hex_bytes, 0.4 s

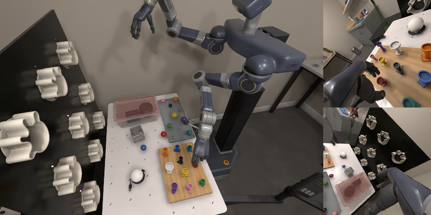R -101 311 896, 0 100 0, -75 0 -66, 96, tips 15 -12 123, 21 106 124, 4 106 125, -13 107 122, -28 104 102. L 163 797 408, -1 100 -3, 32 3 95, 47, tips 15 -15 125, 24 -77 126, 6 -77 125, -10 -41 62, -22 -39 57. Base. Camera 881, -2 70 71, 100 3 0

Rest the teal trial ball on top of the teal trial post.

7FA7F880080080080000080080080080080080080080080080080080080080080096EBD172B7DF8069FB7E1800800800800800800800800800800800815803802812800800800
